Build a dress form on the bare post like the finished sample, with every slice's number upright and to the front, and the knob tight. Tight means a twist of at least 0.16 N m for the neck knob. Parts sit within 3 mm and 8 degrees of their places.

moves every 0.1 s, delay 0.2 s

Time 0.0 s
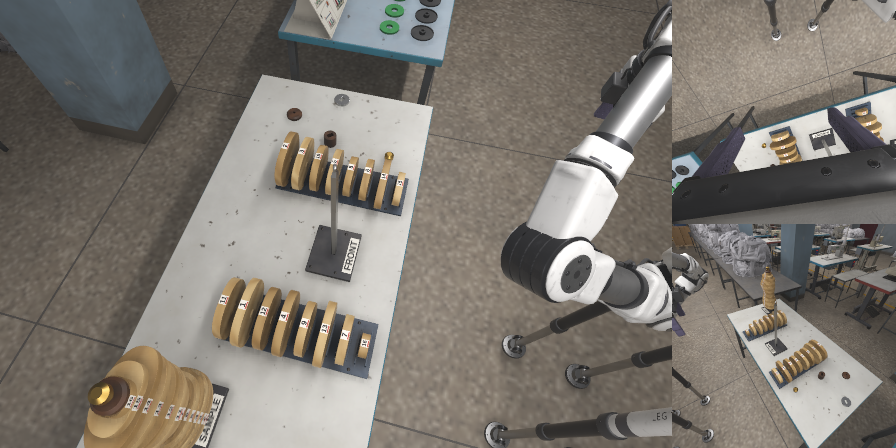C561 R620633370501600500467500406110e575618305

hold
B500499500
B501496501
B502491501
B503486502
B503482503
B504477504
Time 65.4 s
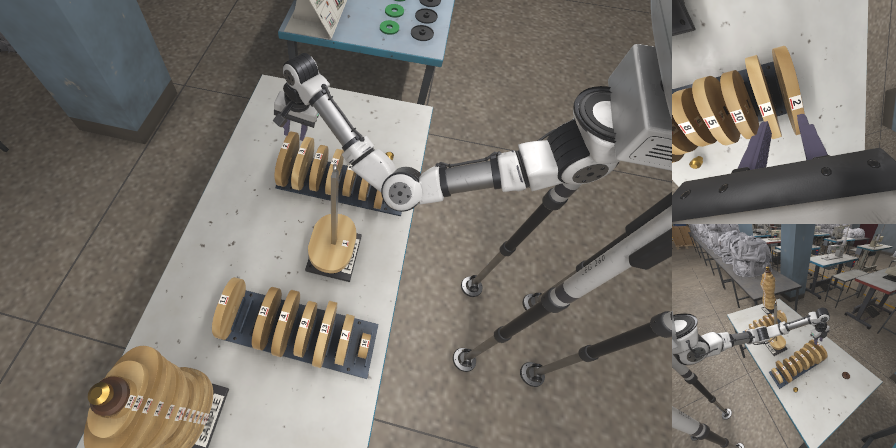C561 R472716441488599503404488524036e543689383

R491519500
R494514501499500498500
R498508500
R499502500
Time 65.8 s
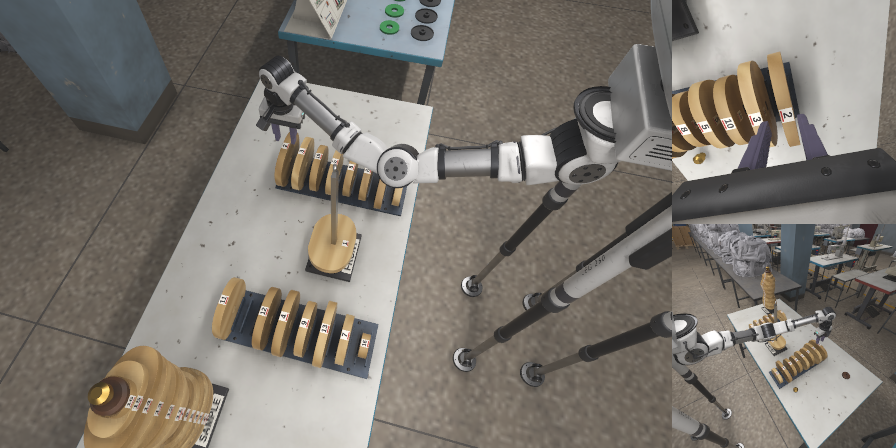C561 R467721441500600499403500523036e540680391

hold
hold
hold
Re496493494
Re494487489
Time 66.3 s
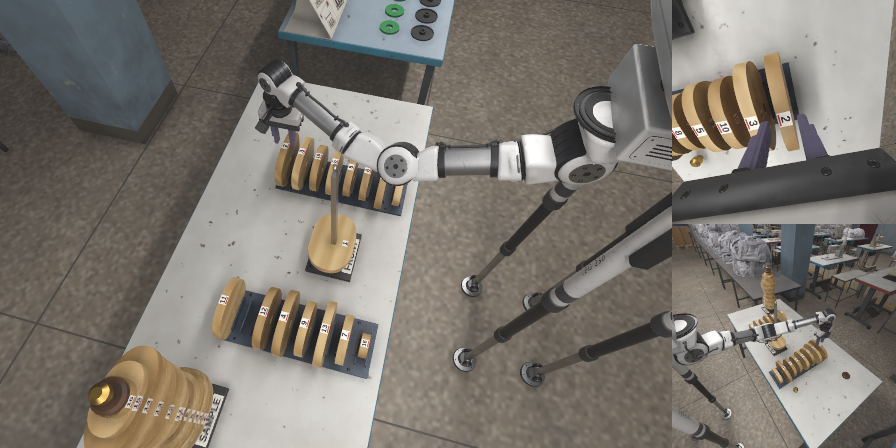C561 R466723441500600499403500523036e540680392

R499500500e494483487
Re494482488
R500500500e494481489
Re495480489
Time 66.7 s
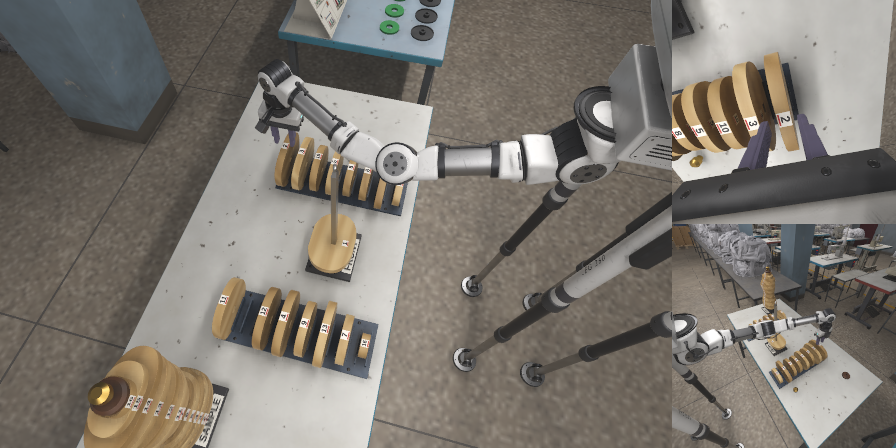C561 R466723441500600499403500523036e538676388

Re495478491
Re496480493
Re496478495
Re497476496
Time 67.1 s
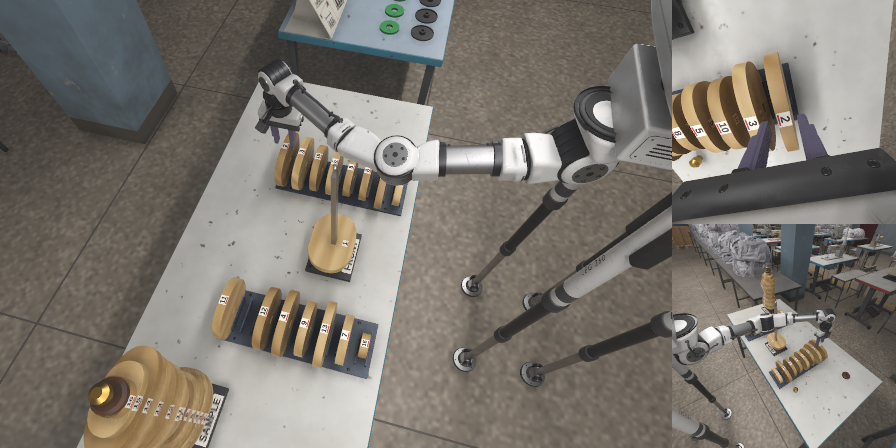C561 R466723441500600499403500523036e536668384

Re497476499
Re498478501
Re500480500
hold
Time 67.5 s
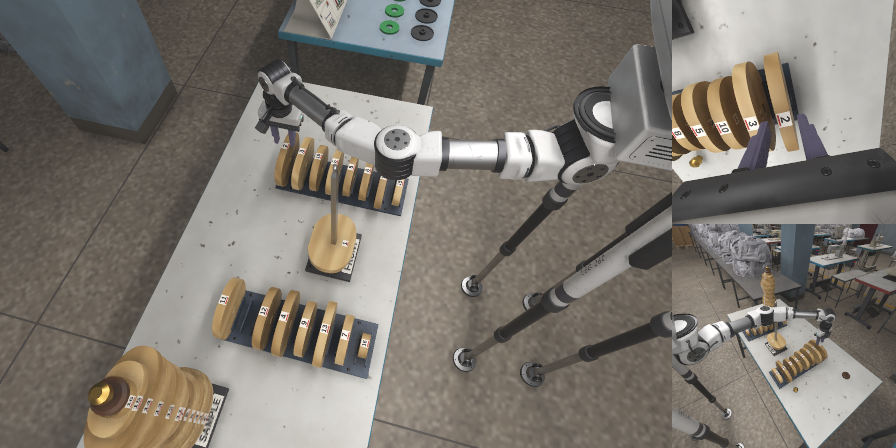C561 R466723441500600499403500523036e535659383

hold
hold
hold
R500503500
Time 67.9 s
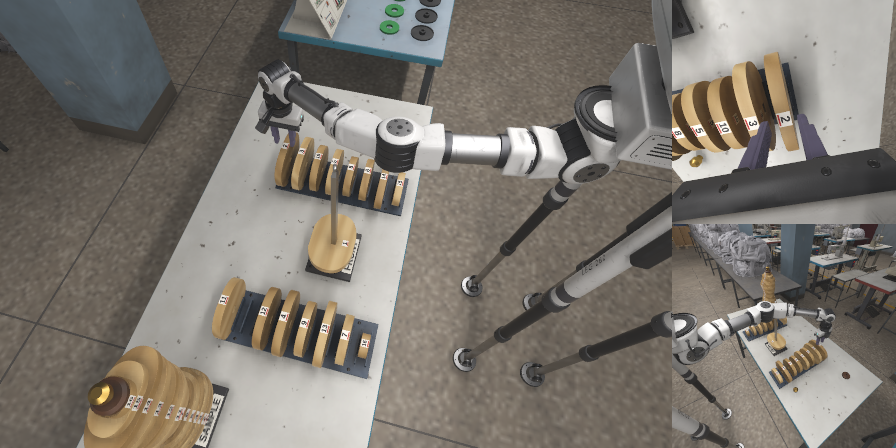C561 R466723441500600499403500523036e535654383

R500506500
R500510500
R500511499
R500513499
R499513500
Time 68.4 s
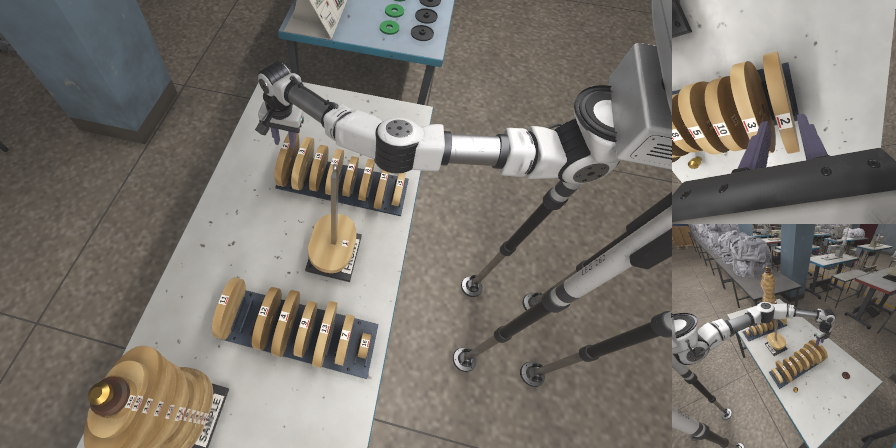C561 R466725441500600499403500523036e535655384

R499512500
R499508500
R500505500
hold
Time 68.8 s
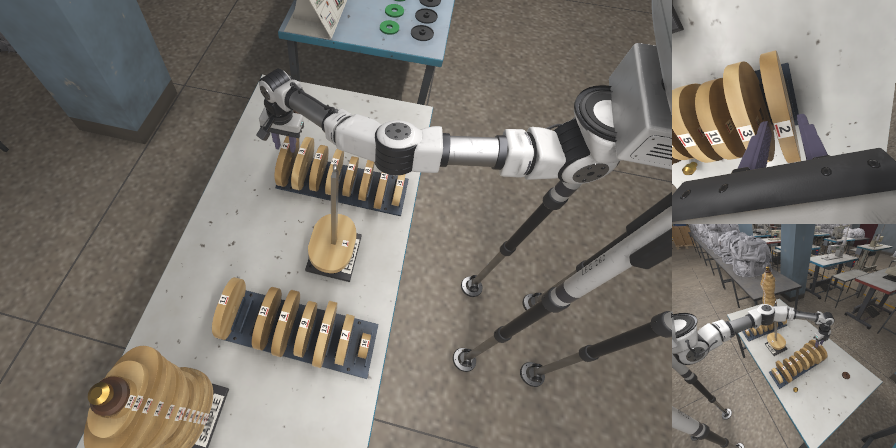C561 R466730441500600499403500523036e535658384

hold
R500499500500500500464
hold
hold
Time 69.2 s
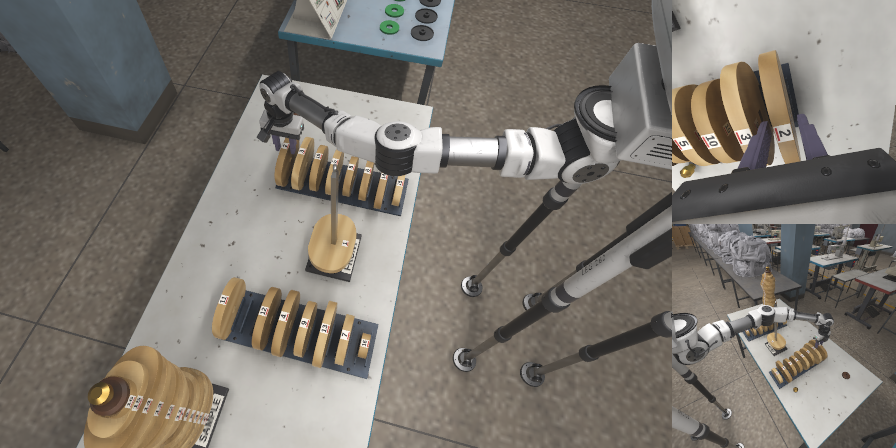C561 R466732441500600499403500523036e535659385

hold
hold
hold
hold
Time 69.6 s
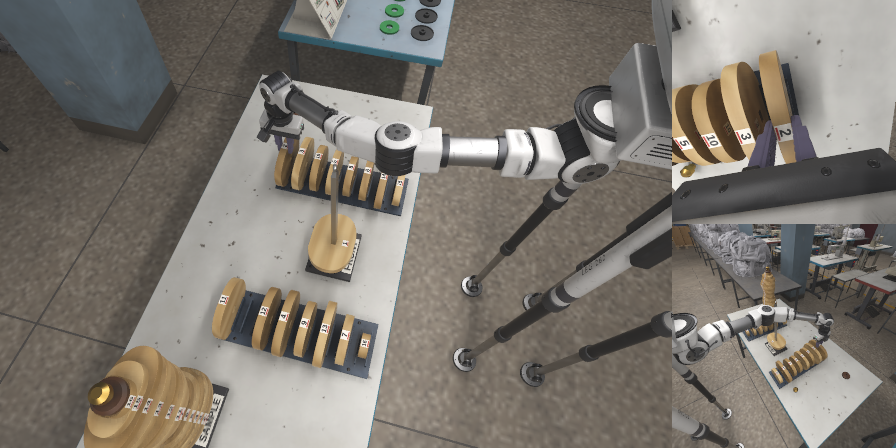C561 R466731441500600499403500523021e535659385

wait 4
R500500499
hold
hold
R500496500
R501490500
R500478500e500485495
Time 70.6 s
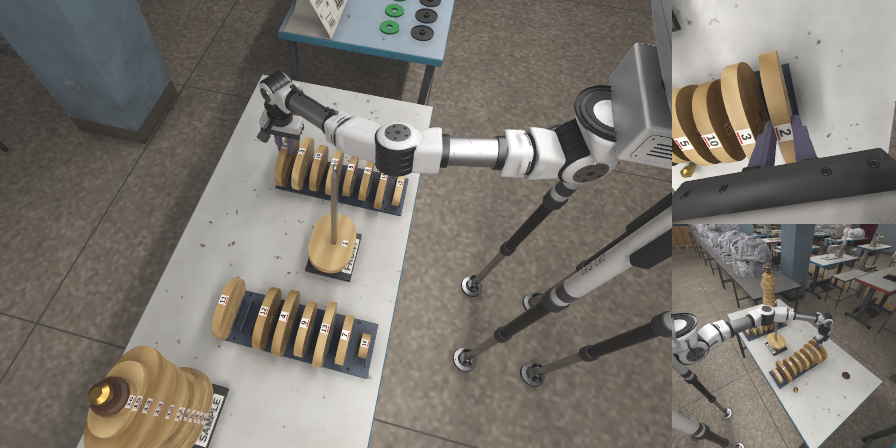C561 R466731441500600499403500523021e535659384

R500468500e499481496
R499461500e500479497
R500459501e500480499
R500457501e501478499
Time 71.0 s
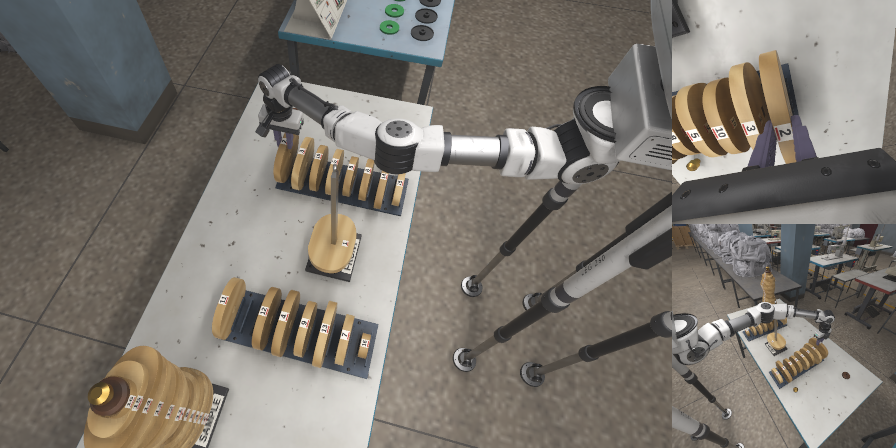C561 R466724441500600499403500523021e535654383

R502458501e502479497
R503459499501500503500e501477488
R506460498502501506500e501476478
R510464496504502511500e504476460
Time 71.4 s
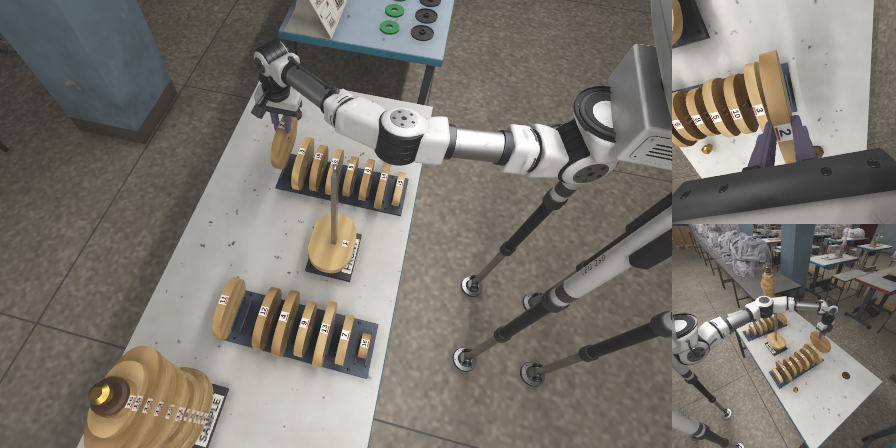C561 R466708441500600499403500523021e535646382

R514470495506503515500e506477451
R516475494506504517500e510479448
R517478495506504517500e512481454
R518479496506504517500e514482458
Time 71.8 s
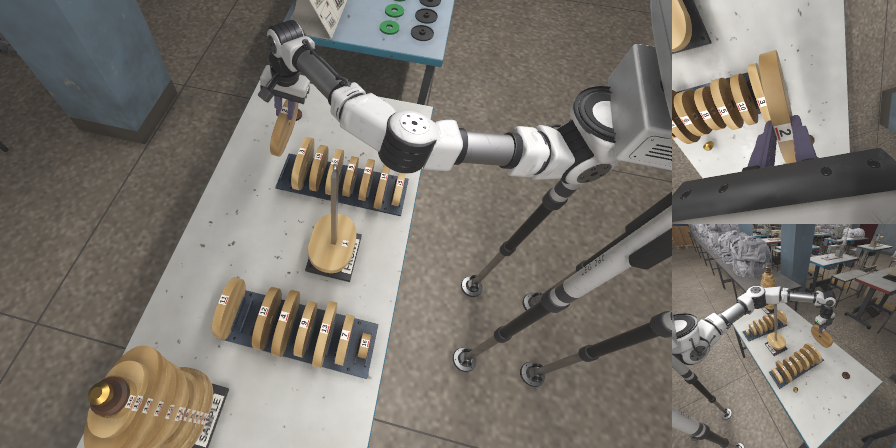C561 R469695440488599503404488524021e537636368

R518479496507504517500
R517478496507504518500
R517478495507504518500
R518477496506504518500
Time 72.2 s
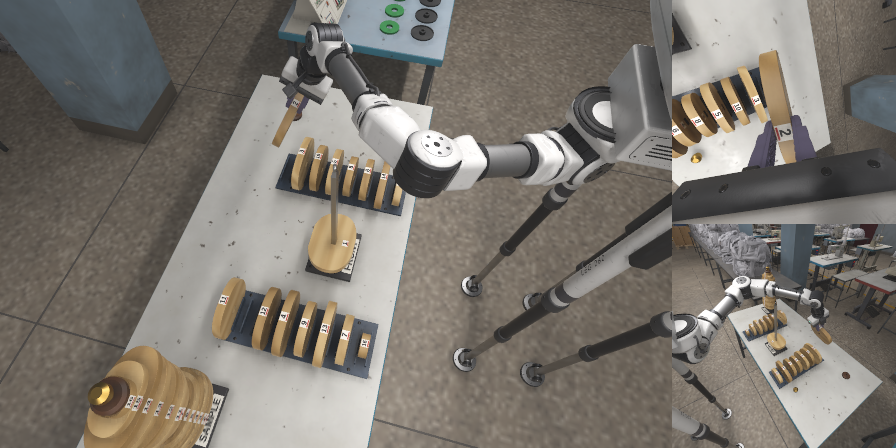C561 R476685438462591513413460528021e542629351

R518478496506504517500e517488473
R517480497505504515500
R514483497505503512500
R510489498503502509500
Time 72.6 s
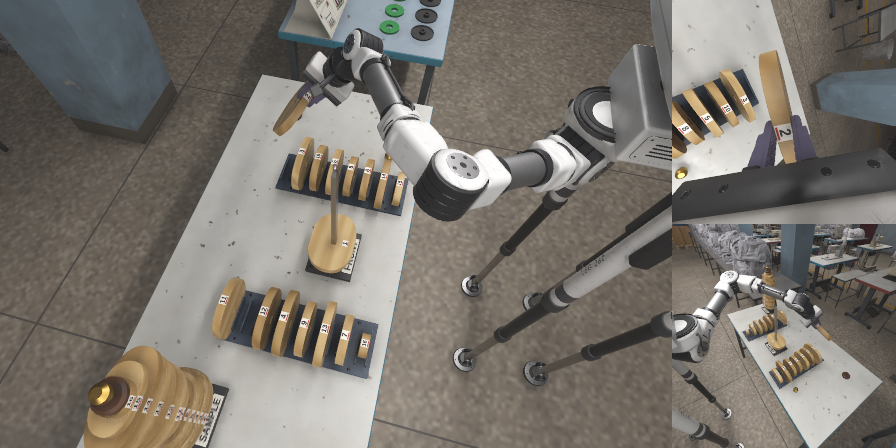C561 R483676437441577523428437527021e549624338

R506493498502501506500
R503496499
hold
hold
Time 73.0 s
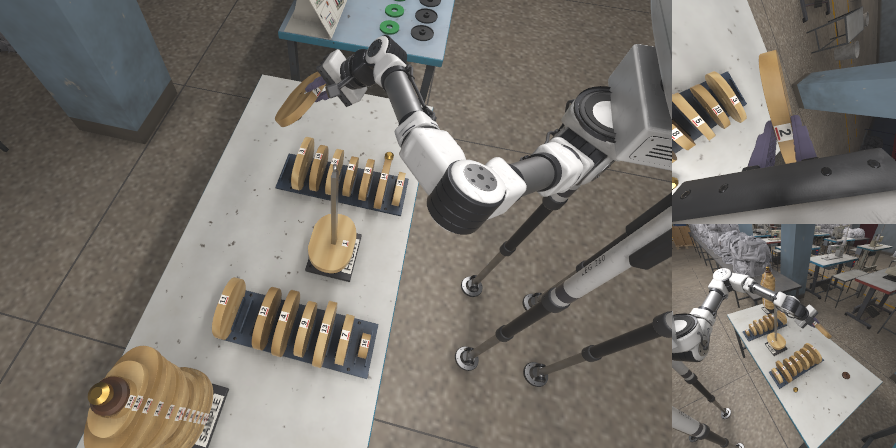C561 R488671436432568528438426527021e553623332

hold
B495499500
B484496500
B469492500
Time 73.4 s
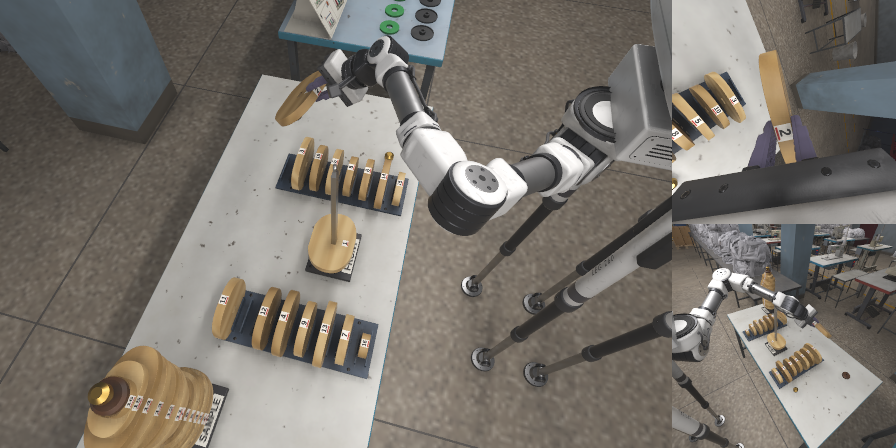C561 R488670436432567528438426527021e553623332

B458488500
B458488500
R501499500501500501500 B469491500
B486496500
